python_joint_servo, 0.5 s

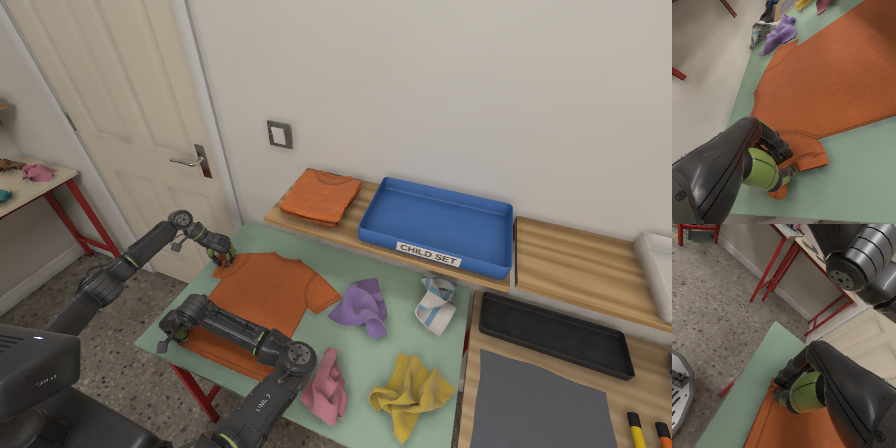R joints 72 10 -80 105 73 -64 2, 339 140 16, 1 0 -100, 0 100 0, 2, tips 14 35 125, 21 52 126, 4 52 126, -13 51 122, -28 52 110. L joints 73 26 -52 44 90 -80 -60, 634 206 17, 0 0 -100, -34 94 0, 11, tips 15 -32 125, 21 -57 126, 4 -58 126, -12 -57 122, -28 -59 109. Torso joints 255. Base. Camera 54 -475 923, 69 28 -67, 38 -93 0
right.servo_j([1.261, 0.175, -1.389, 1.832, 1.277, -1.115, 0.029])
right.gripper.move(0.002)
right.move_thumb(0.014, 0.035, 0.125)
right.move_index(0.021, 0.052, 0.126)
right.move_middle(0.004, 0.052, 0.126)
right.move_ring(-0.013, 0.051, 0.122)
right.move_little(-0.028, 0.052, 0.110)
left.servo_j([1.275, 0.459, -0.914, 0.773, 1.567, -1.389, -1.053])
left.gripper.move(0.011)
left.move_thumb(0.015, -0.032, 0.125)
left.move_index(0.021, -0.057, 0.126)
left.move_middle(0.004, -0.058, 0.126)
left.move_ring(-0.012, -0.057, 0.122)
left.move_little(-0.028, -0.059, 0.109)
torso.move(0.255)
base.move(0.000, 0.000, 0.000)

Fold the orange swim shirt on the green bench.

right.servo_j([1.255, 0.176, -1.392, 1.830, 1.274, -1.111, 0.025])
right.gripper.move(0.000)
right.move_thumb(0.016, 0.050, 0.121)
right.move_index(0.020, 0.043, 0.123)
right.move_middle(0.004, 0.047, 0.124)
right.move_ring(-0.013, 0.047, 0.122)
right.move_little(-0.028, 0.050, 0.110)
left.servo_j([1.270, 0.457, -0.914, 0.766, 1.568, -1.386, -1.060])
left.gripper.move(0.000)
left.move_thumb(0.015, -0.038, 0.124)
left.move_index(0.021, -0.047, 0.125)
left.move_middle(0.004, -0.048, 0.126)
left.move_ring(-0.012, -0.048, 0.122)
left.move_little(-0.027, -0.049, 0.109)
